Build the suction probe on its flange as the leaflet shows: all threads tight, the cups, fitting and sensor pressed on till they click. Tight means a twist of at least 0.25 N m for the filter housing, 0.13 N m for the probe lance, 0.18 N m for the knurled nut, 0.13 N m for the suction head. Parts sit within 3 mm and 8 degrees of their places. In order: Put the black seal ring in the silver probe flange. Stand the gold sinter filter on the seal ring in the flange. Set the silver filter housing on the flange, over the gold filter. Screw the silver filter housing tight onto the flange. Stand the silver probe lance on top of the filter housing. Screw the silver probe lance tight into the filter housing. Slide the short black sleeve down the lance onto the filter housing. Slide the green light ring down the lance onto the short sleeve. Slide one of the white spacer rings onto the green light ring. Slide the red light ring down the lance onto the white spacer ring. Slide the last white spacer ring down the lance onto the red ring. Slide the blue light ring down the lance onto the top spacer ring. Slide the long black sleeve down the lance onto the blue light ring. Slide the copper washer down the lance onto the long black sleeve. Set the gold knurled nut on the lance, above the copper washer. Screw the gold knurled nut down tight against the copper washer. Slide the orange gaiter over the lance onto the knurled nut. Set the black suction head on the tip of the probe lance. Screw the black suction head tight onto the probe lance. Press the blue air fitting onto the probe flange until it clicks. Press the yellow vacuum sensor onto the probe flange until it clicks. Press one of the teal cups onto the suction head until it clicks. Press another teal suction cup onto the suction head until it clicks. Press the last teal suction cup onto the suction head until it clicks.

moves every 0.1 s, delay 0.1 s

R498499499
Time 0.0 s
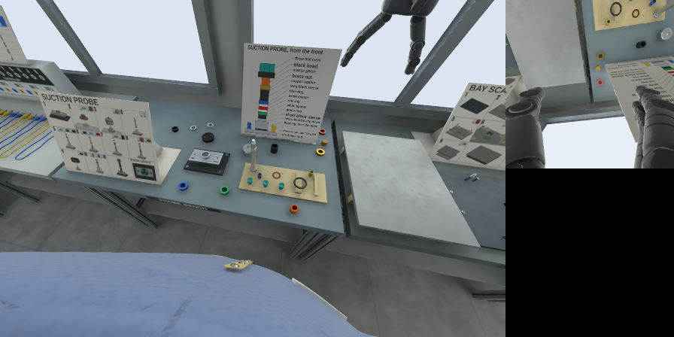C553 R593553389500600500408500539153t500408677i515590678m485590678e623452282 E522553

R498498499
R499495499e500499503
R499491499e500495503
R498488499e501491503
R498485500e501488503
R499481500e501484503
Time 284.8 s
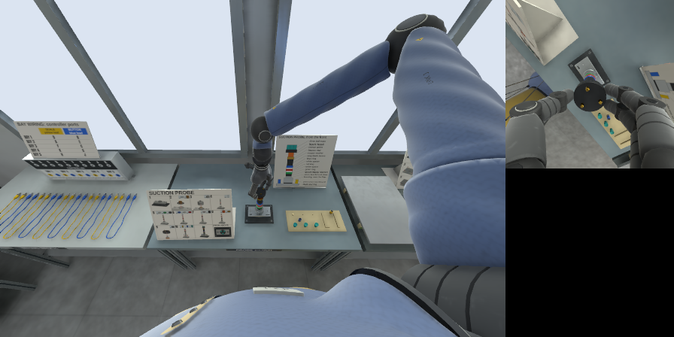C549 R507675367500600500563500578053t500461677i515534678m485537678e596528371 E491548

R499498499500541500500t500513497i500494498m500491498
R498499498500549500500t500514497i500493498
R499498499500550500500i500492498e505510499
R499499499500550500500
R499499499500551499500m500492498
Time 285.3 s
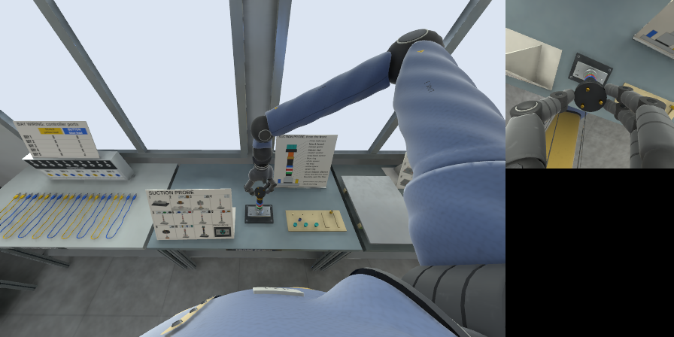C549 R507675367500600500598500522049t500463677i515534678m485535678e599534371 E491548

R499498499500551499500
R499499499500550500500e505509499
R499499499501550500500
R499498499501551500500
R499498499500551500500
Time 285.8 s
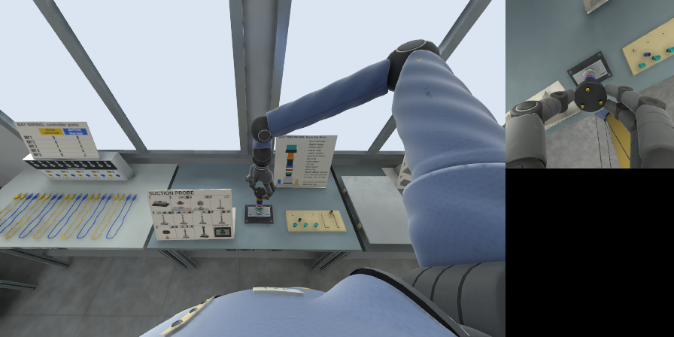C549 R507676367500600500577500436049t500463677i515534678m485536678e601539371 E491548

R499499499500550500500e507511498
R499498499500549500500
R498498499500547500500e502503499
R498498499500547500500e500498500
R498498499500549500500
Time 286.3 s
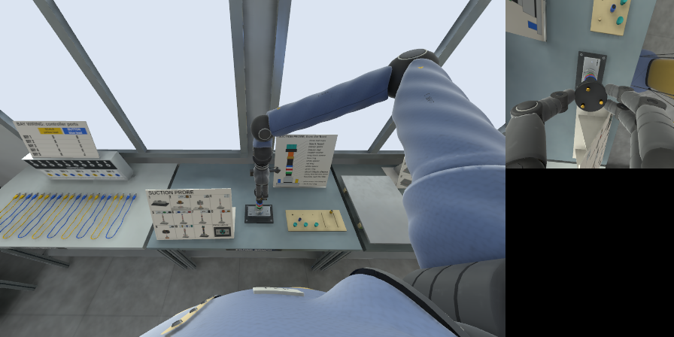C549 R507675367500600500497500400049t500464677i515535678m485536678e603543370 E491548

R498499499500551500500e507508498
R499498499500551500500
R498498499500550500500
R498498499500550500500e507508498
R498498499500550500500
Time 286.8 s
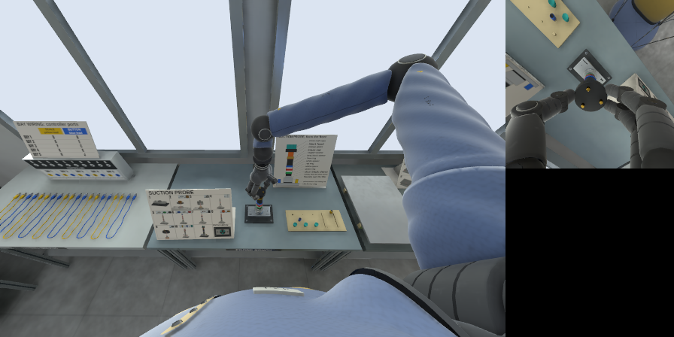C549 R507675367500600500419500441049t500464677i515535678m485536677e605547370 E491548

R498498499500550500500
R498498500500549500500
R498498500500548500500e505507499
R498498500500549500500
R498498500500549500500e505506498
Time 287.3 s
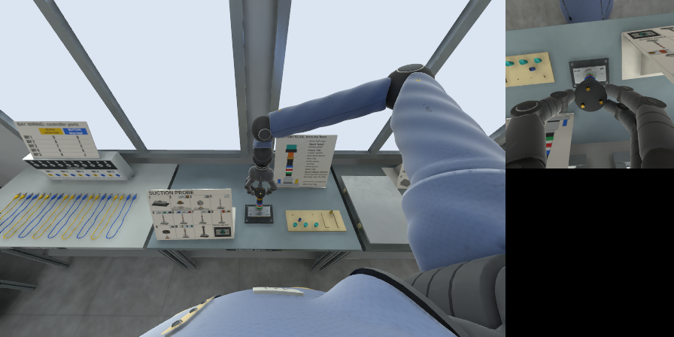C549 R507676367500600499404500527049t500464677i515535678m485536677e607552370 E491548

R498498500501548500500
R498498500501549500500
R498498500500548500500e505506498
R499499500500535500500
R499498500
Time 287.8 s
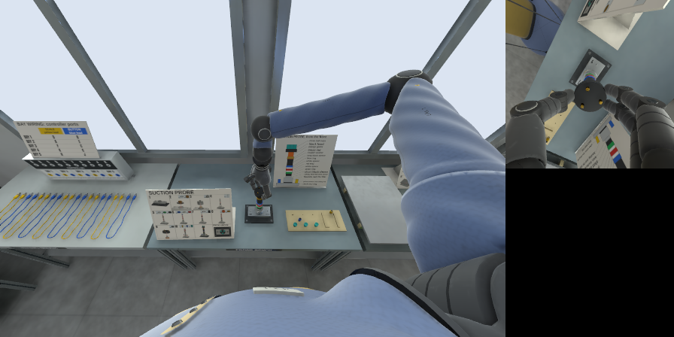C549 R507675367500600500460500592049t500463677i515534678m485535677e608555369 E491548

R499498500501503500500
hold
R499499499500500500500
hold
hold
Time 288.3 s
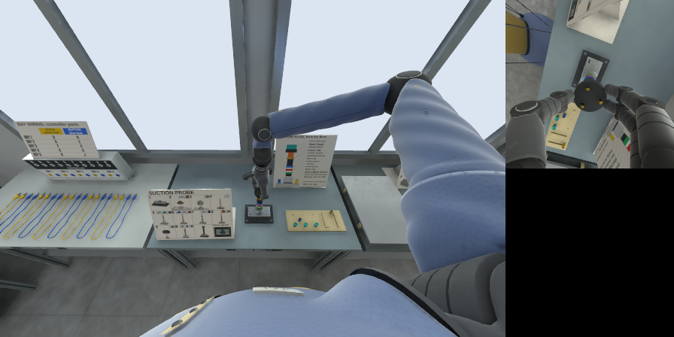C549 R507676367500600500473500596049t500463677i515534678m485535677e608556369 E491548

hold
hold
R499499499500500500500
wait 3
R499498499501501500500t500507498i500495499m500495499e502496501
R499498500501502500500t500501500i500499500m500499500e501491500
R499498500500503500500t500499500i500501500m500501500e499488501
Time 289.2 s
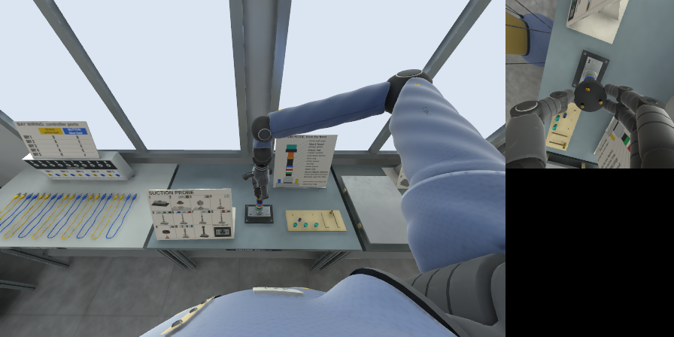C549 R507675366500600500474500597050t500462677i515534678m485535677e608555369 E491548

R499498499500500500500t500498500i500503500m500503500e499490501
R500499499500482500500t500497500i500504500m500504500e499491500
R500498499500463500500t500496500i500506500m500505500
R500499499500453500500
R499499499501451500500e500492500
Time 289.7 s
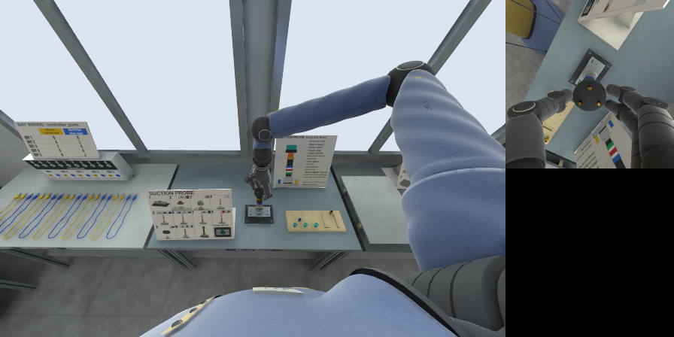C549 R507676367500600500444500583059t500458677i515539678m485539677e606550370 E491548

R499499499501451500500i500502500
R499498499500451500500t500500499e499491500
R499498499500451500500
R499498499500452500500t500501500m500501501
R500499498500454500500
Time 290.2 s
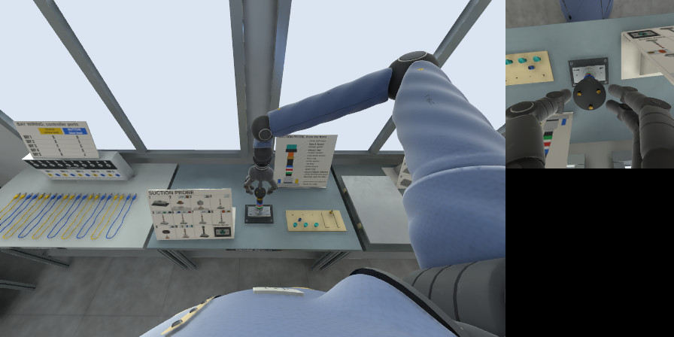C549 R507675367499600500400499508062t500457676i515541678m485541677e605544370 E491548

R499499499500454500500
R499499499500453500500
R499499499501452500500
R499498499501451500500
R499498499500451500500e497492500
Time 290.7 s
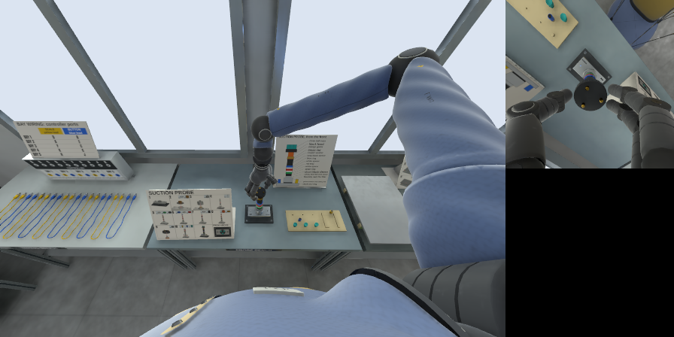C549 R507675367500600500436500423062t500457677i515541678m485542678e603542370 E491548

R498499499500451500500
R498499499501452500500e494490501
R499498499501451500500
R499498499500451500500
R499500498500451500500e497493500
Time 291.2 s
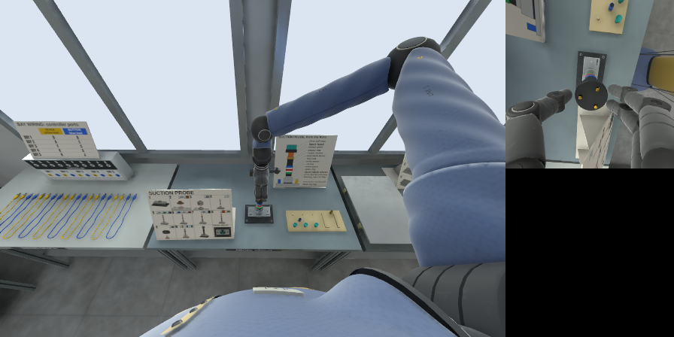C549 R507675367500600500512500401062t500457677i515541678m485542678e601537371 E491548

R499499499500451500500
R499498499501451500500
R499498498501452500500e496491500
R499499497500451500500
R498499498500451500500
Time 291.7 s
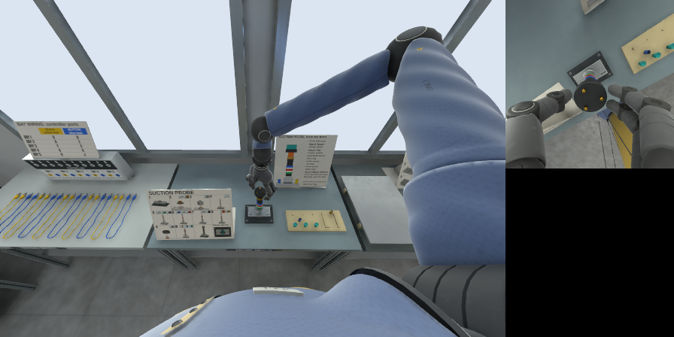C549 R507676367500600500585500447062t500457677i515541678m485542678e598532371 E491548

R499499499500451500500e495490500
R499498499500451500500
R500498498500451500500t500505500i500495500m500495500
R499499498500451500500e497491499
R499498499500454500500t500505500m500495500
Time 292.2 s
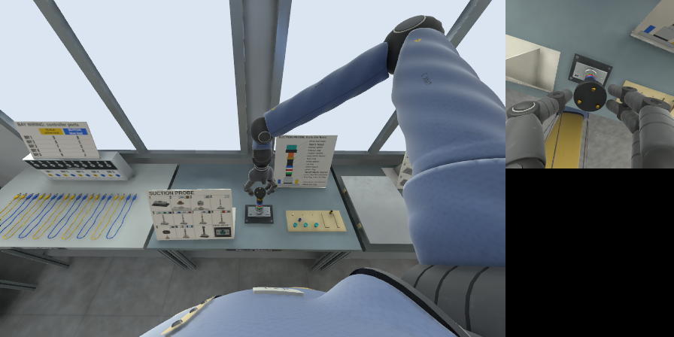C549 R507676367500600500594500533058t500459677i515539678m485540678e594527372 E491548

R499498499500470500500t500506500i500495500m500494500
R500498499500487500500t500501500i500495500m500494500e509508499
R500499499i500495500m500499499e511515500
R500499499500505500500t500504499i500499500m500498499e510516500
R499499499500522500500t500509498i500499499m500497499
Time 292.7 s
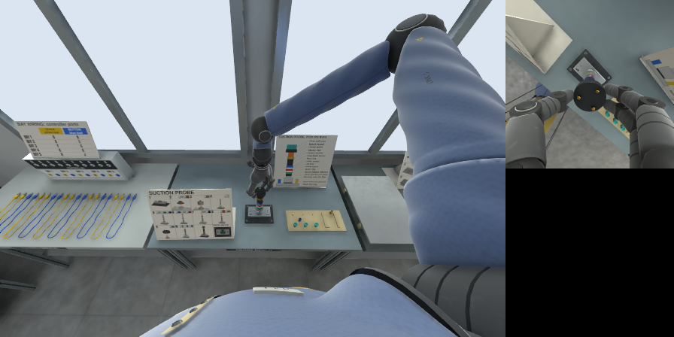C549 R507676367500600500576500565052t500461677i515534678m485536678e595527371 E491548

R498499498500540500500t500512497i500497499m500494499
R499499499500548500500i500496499
R499499499500549500500i500495499e506511499
R499499499500549500500t500509498m500493499
R499499499500549500500
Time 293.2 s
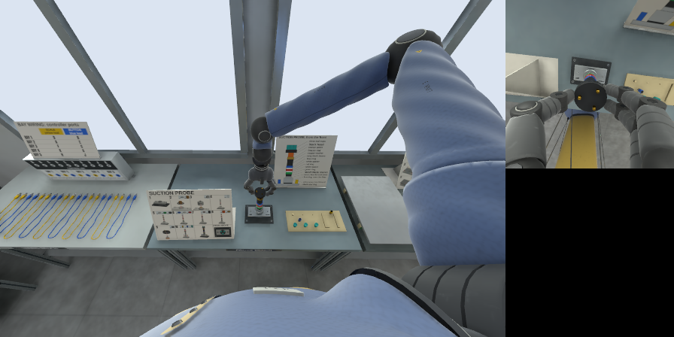C549 R507676367500600500600500496050t500463677i515535678m485536678e598534371 E491548

R499499499500549500500e508511498
R499499499500548499500
R499499499500549499500
R499499499500549500500e509511498
R499499499501549500500
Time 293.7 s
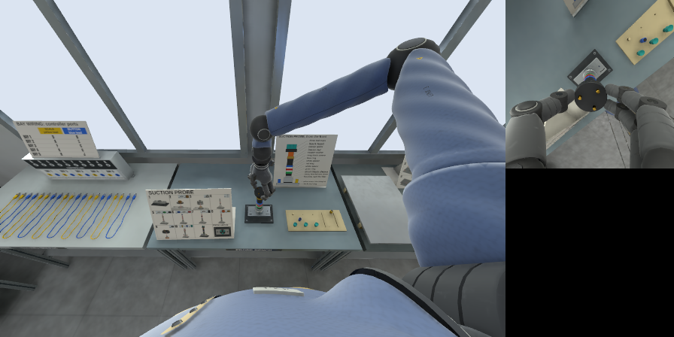C549 R507675367500600499559499419050t500464676i515535678m485536678e601538371 E491548

R499499499501549500500
R499499499500549500500e505509499
R498499499500549500500
R498499499500548500500
R499499498500547500500e504505498
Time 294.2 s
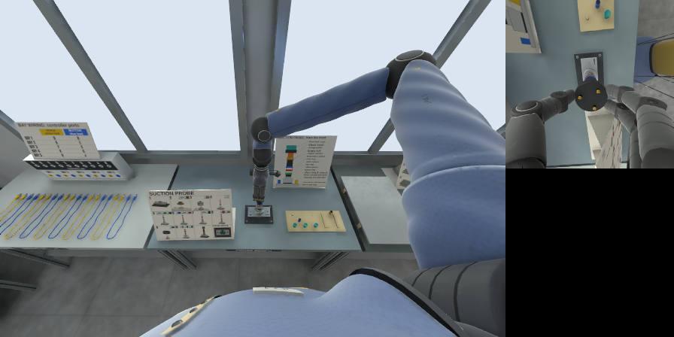C549 R507677367500600499475499403050t500464676i515535678m485536678e603544371 E491548

R499498499500548500500e501498499
R498498499500548500500
R498499499500545500500
R498499499500538500500
R498499499500532500500e503505498
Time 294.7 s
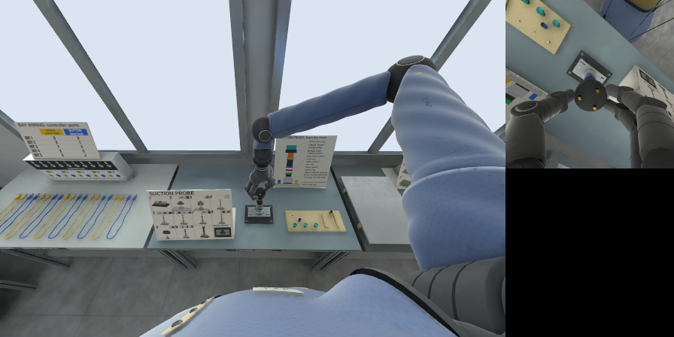C549 R508677367500600499411499454050t500463676i515535678m485536678e605547370 E491548

R498499499500530500500
R499498498500524499500
R499498498500513500500
hold
hold
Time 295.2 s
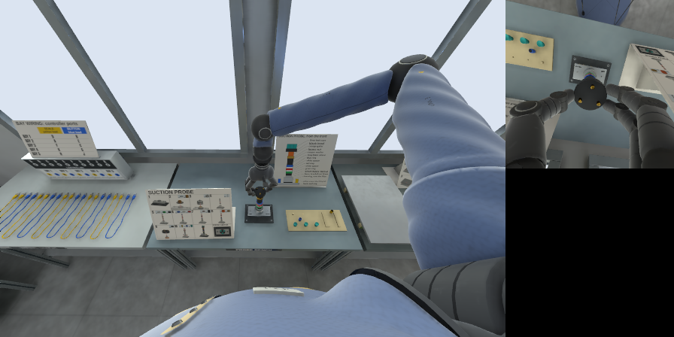C549 R507674367499600500401499490050t500463676i515536678m485534678e606546370 E491548

hold
R499499498500502499500t500504499i500496499m500498499
R499499498500503499500t500499500i500499500m500499500
R499499498500504500500t500498500i500502500m500502500
R499497497500504500500t500498500i500503500m500503500
R499491498500503500500t500497500i500505500m500504500
